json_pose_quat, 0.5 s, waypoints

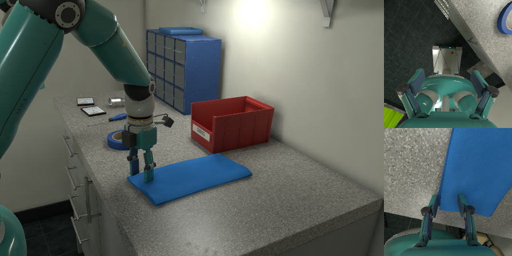R 374 -390 22, 0 0 -100, -41 -91 0, 43. L 439 -3 192, 0 0 -100, 0 -100 0, 96. Camera -321 -706 454, 90 24 -37, 27 -96 4
{"right": {"position": [0.374, -0.390, 0.022], "rotation": [0.002, 0.977, -0.212, 0.001], "gripper": 0.043}, "left": {"position": [0.439, -0.003, 0.192], "rotation": [0.000, 1.000, 0.000, 0.000], "gripper": 0.096}}

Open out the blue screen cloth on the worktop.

{"right": {"position": [0.369, -0.404, 0.024], "rotation": [0.000, 0.978, -0.210, 0.002], "gripper": 0.015}}
